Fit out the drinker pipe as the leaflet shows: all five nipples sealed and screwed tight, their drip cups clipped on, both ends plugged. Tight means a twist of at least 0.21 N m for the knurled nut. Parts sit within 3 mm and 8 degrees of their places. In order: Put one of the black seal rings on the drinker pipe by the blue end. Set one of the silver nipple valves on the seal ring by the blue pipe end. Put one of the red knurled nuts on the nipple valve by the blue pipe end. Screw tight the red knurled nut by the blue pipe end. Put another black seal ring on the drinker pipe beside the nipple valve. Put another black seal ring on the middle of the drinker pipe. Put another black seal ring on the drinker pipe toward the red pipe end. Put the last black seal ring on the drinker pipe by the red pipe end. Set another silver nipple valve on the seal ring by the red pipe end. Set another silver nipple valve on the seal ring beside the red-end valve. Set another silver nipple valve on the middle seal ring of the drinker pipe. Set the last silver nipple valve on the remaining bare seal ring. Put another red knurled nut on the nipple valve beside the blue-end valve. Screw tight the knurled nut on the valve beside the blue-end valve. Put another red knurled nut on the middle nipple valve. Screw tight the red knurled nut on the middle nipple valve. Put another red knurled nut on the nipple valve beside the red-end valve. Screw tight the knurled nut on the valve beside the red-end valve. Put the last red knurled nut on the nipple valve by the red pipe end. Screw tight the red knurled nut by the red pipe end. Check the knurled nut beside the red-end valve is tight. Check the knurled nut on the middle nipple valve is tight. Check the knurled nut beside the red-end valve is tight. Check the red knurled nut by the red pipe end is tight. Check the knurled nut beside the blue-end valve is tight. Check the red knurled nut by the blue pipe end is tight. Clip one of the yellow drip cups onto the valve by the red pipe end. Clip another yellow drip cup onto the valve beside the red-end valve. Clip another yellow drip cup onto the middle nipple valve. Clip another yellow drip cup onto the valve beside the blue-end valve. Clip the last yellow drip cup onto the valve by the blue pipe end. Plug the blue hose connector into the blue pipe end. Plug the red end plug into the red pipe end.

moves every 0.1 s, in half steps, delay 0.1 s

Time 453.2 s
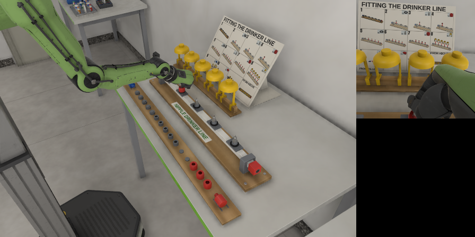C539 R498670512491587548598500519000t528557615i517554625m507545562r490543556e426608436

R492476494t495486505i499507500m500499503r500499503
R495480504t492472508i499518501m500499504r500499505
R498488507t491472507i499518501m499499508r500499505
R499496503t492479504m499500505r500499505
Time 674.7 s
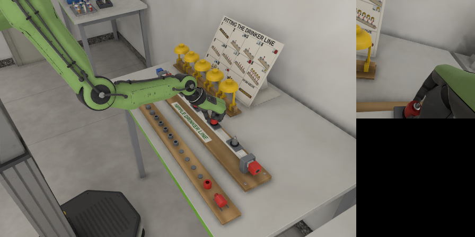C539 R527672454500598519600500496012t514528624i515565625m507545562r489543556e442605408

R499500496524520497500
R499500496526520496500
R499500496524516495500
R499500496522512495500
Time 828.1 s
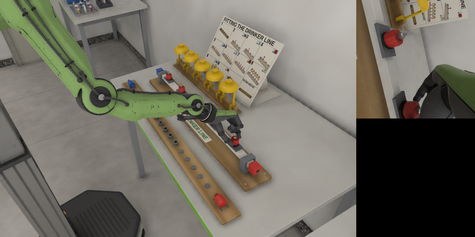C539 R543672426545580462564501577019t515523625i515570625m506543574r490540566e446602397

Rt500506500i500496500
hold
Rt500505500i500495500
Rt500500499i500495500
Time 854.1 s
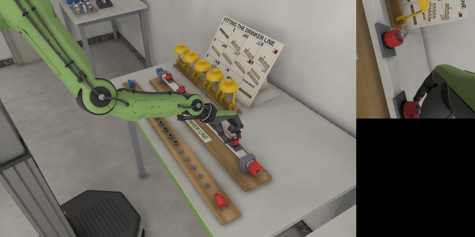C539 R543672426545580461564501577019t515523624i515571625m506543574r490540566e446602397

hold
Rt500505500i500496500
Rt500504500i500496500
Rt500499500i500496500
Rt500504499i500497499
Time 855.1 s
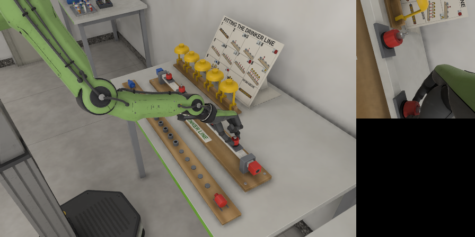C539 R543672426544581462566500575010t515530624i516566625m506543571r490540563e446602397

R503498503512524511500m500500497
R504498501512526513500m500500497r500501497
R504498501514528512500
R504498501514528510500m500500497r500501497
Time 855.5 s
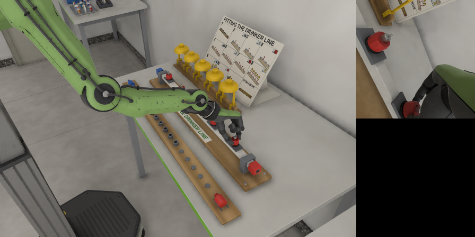C539 R543672426530588462578501563010t515529624i516565625m506544567r490541559e449601400

R504498501514526510500
R504498501513528509500
R504498499515528508500m500501498r500501499
R504498499514528506500
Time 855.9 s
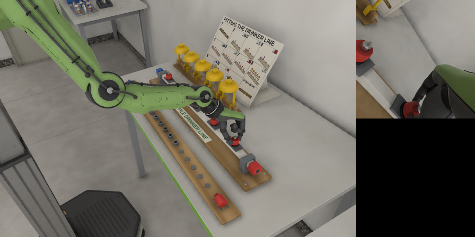C539 R543672426517593467588501547010t514529624i516565625m506544564r490542557e452600402

R504498499514528506500
R504498499514528506500
R504498499516528505500
R504498499516528504500
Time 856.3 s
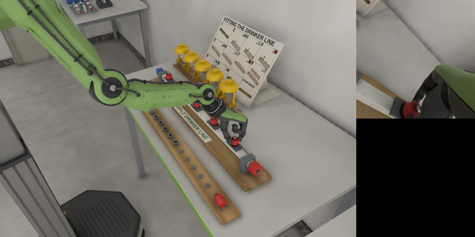C539 R543672426507597475596501528011t514529624i516565625m506545563r490543556e454599403

R504498499516528504500t504519494r500501500
R504498499516528504500
R502498499517528501500
R502498499517528501500
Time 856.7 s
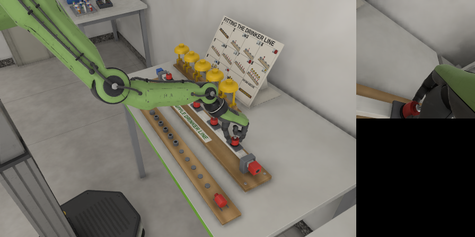C539 R543672425501599485600501508011t515529624i516565625m506545563r490543556e455598404

R502498499516528499500
R502498499518528499500
R500498500518526497500
R500498500518526497500
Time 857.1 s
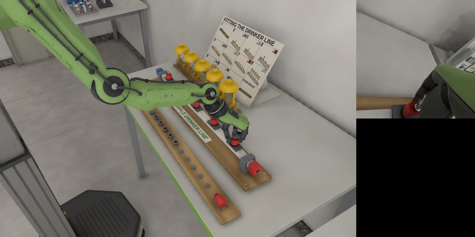C539 R543672425499600498599500488011t515529624i516565625m506545563r490544556e455598403

R500500500520526496500
R500498500520526496500
R500498500521524494500
R502500499522522491500
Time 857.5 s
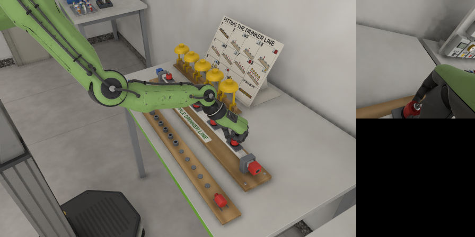C539 R543672426502599511596501471011t514529624i516565625m506545563r490544556e454598401

R499500498524522490500t506519494
R499500498524520490500
R499500498524516489500
R499500498523512487500
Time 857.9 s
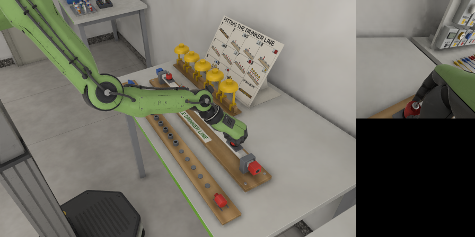C539 R542672425512596526590501457011t515529624i516565625m506545563r490544556e451599398

R499500498523510487500
R500500500516506491500
R501498502509502495500
R503498501
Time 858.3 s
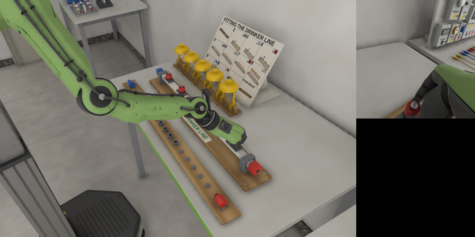C539 R542672425520591537588500452011t515529624i516565625m506545563r490544556e448600394

hold
hold
Rt502510498i500492498
Rt500499500i500499500
Rt500499500i500502500
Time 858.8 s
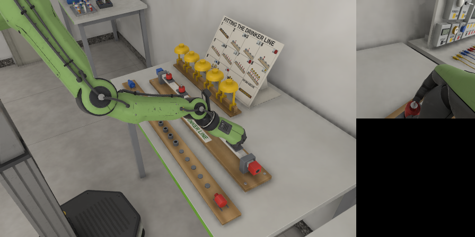C539 R542672425521590538587500452011t515529624i516565625m506545563r490544556e448600394

Rt501498500i501503500
Rt501497500i501504500
hold
Ri500501500
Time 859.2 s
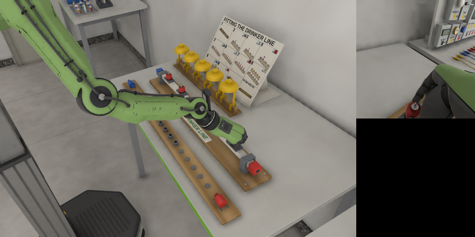C539 R543672426521590538588500452016t515525625i516568625m506545563r490544556e448600394

Rt500498500i499501500m500499505r500498504
R498500501493498504500t500499500m500498507r500499505
R501500502484494509500i499501500m500499507r500499505
R504498505476490511500m500500506r500499505
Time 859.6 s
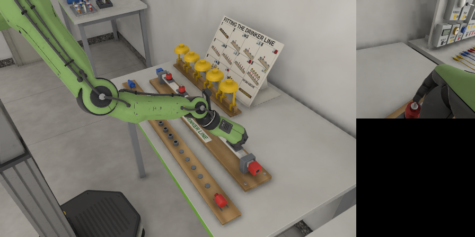C539 R543672425519592535588500453019t515523625i516570625m506543569r490542560e448600394

R504498507473484513500m500500502r500499504
R502498506471480513500m500500502r500499504
R502498506473478513500m500501502
R501498504476476510500
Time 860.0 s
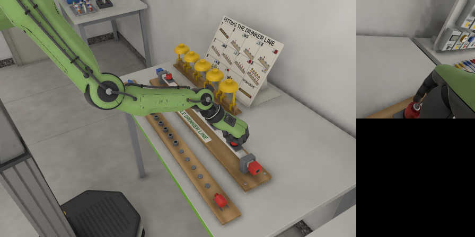C539 R543672426507598518593500463019t515523625i515570625m506543572r490541565e452599399

R501500504477474507500
R501500504476472505500
R501498504478470505500
R501500504480470502500
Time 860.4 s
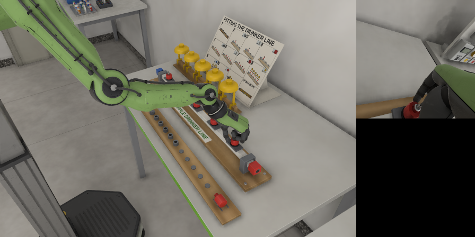C539 R543672426500600503598500482019t515523625i515570625m506544574r490541566e454598402

R500500506480470502500
R499500504480468502500
R499500504481468500500
R499500504482468497500
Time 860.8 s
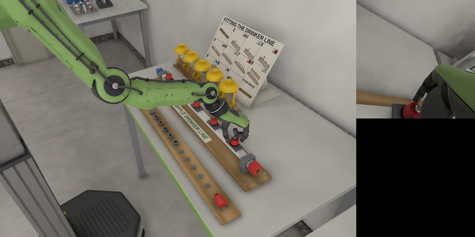C539 R543672426500599488600501504019t515523625i515570625m506544574r490541566e455598404

R497500503482468497500
R497500503482468497500
R497502503482468497500
R497502503484468495500
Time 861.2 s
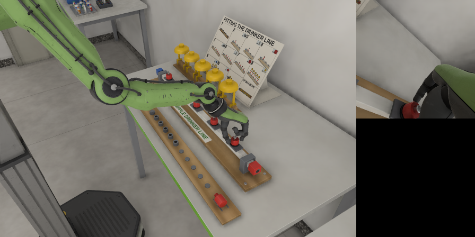C539 R543672426506597476596501526019t515523625i515570625m506544574r490541566e454598403

R497502503483470493500
R497502503483470493500
R497500503483468493500
R494500502484468490500
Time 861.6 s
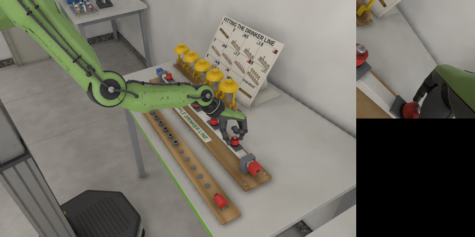C539 R543672426517593467588501547019t515523625i515570625m506544574r490541566e452599402

R494502502484470488500
R494502500486470488500
R496502501486470488500
R496502499486470488500
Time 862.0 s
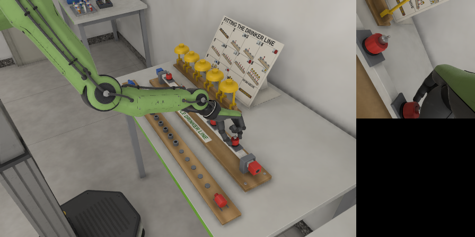C539 R543672426532587462576500565019t515523625i515570625m506544574r490541566e449601400

R496502501488474487500
R496502501491482490500
hold
R501500502499498498500
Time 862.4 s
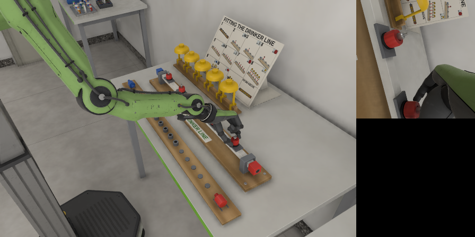C539 R543672426545581461565501576019t515523625i515570625m506544574r490541566e446602398

hold
hold
Rt500506500i500495500
hold
Rt500506500i500495500
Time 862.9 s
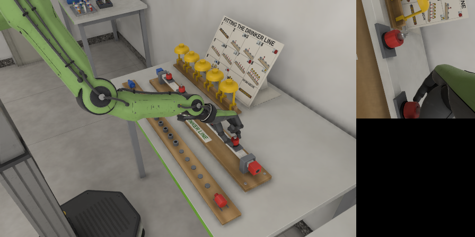C539 R543672426545581462564501577018t515524625i515569625m506544574r490541566e446602398

Rt500501500i500499500
Rt501508498i501493498m500500499r500500499
Rt501515496i502486496m500500497r500500497
Rt501520494i502482494
Rt502519494m500500497r500500497
R500498500501504502500t502519494i502482494m500500497r500500497
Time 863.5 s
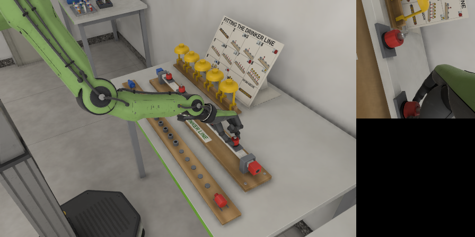C539 R543672426545581462564501576012t515528624i515566625m507544572r490541564e446602398

R501496502506512506500m500500497
R503496501509520510500m500500497r500500497
R503496501512524511500
R503496501512526511500m500500497r500501497
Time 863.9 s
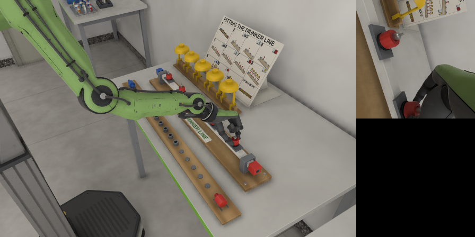C539 R543672426539584462570501571011t515529624i515565625m507544568r490541560e447601399

R503496501514528510500
R503496501514528510500m500500497r500501498
R504496499514528510500
R504498499513528509500
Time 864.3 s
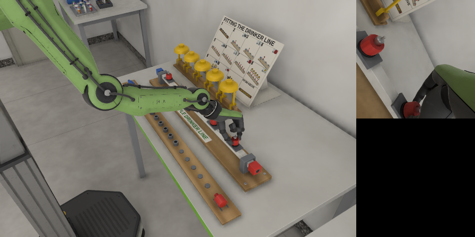C539 R543672426525590464582500557011t515529624i515566625m507544565r490542557e450600401

R504496499515528508500m500501499r500501499
R502496499514528506500
R502498499514528506500
R502498499514528506500
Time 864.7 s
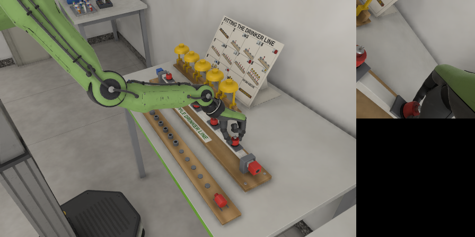C539 R543672426513594470592501540012t515529624i515565625m507545563r490543556e453599402

R502498499516528505500
R502496499516528504500
R502496499516528504500
R502498499515528502500
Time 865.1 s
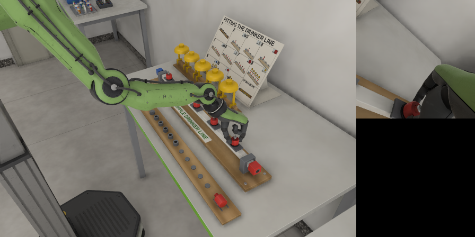C539 R543672426504598479598500521012t514529624i515565625m507545563r490543556e454598403

R501498497517528501500
R501498497517528501500
R501498497517528501500
R501498497516528499500t502513496i502488497
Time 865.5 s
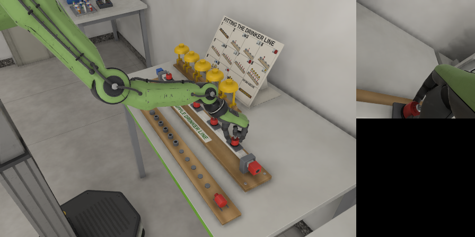C539 R543672426500599490600500501012t514528624i515565625m507545563r490543556e455598403

R501498497518526499500t502511497i501490498
R499498498518526497500t503514496i502489497
R499498498520526496500t502510498i501493499
R499498498520526496500i501493498
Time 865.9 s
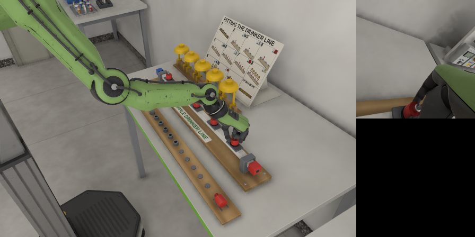C539 R543672426500600502598500482012t514528624i515565625m507545563r490543556e455598402

R499498498521524494500
R499500496521524494500t503512497i501491497
R499500496522522491500t503510498i501493499
R497500497524518489500
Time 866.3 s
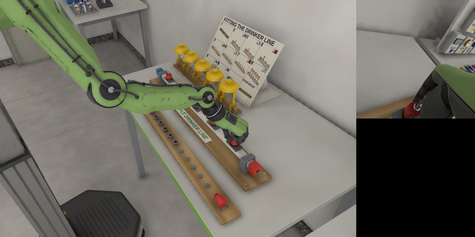C539 R543672426506598517594500465013t514527624i515565625m507545563r490543556e453598400

R497500497526516488500t503511497i501493498
R499500496524514489500t503512497i501491497
R499502498522510489500t503510498i501493498
R499500498516506491500t504511497i501493498
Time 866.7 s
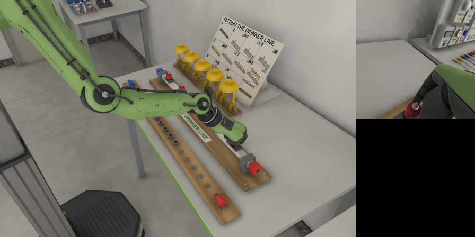C539 R543672426516593532589500454013t514527624i515565625m507545563r490543556e449599396

Rt504514497i501491498
Rt504515496i502489497
Rt504517495i502487496
Rt504519495i502486496
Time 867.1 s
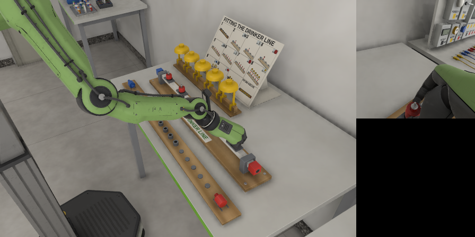C539 R543672425521590538588500452012t514527624i515564625m507545563r490543556e448600394

Rt502510498i501493498
Rt500499500i500501500
Rt500498500i500502500
Rt500497500i500503500
Rt501497500i500504500
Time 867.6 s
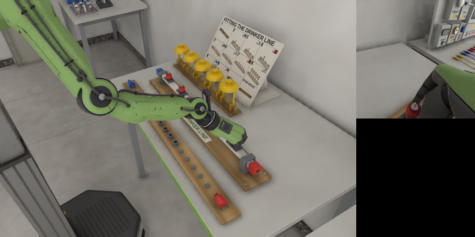C539 R543672426521590538588500452015t513525625i515565625m507545563r490543556e448600394

Rt501497500
Ri500502500m500500501r500500501
Rt501500500i500501500m500499505r500499505
R498502501495498504500i500501500m500500506r500497506
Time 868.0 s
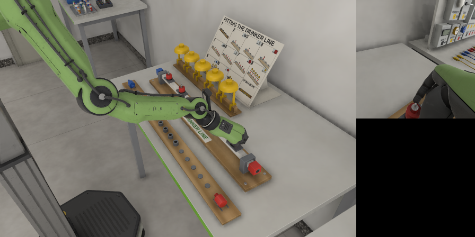C539 R543672426521590538588500452020t514522625i515569625m507545563r490543556e448600394

R499500503484494509500m500500506r500498507
R502498506474490512500m499500506r500499505
R504496507473484513500m499499504
R504500505473480513500m500499503r500500502
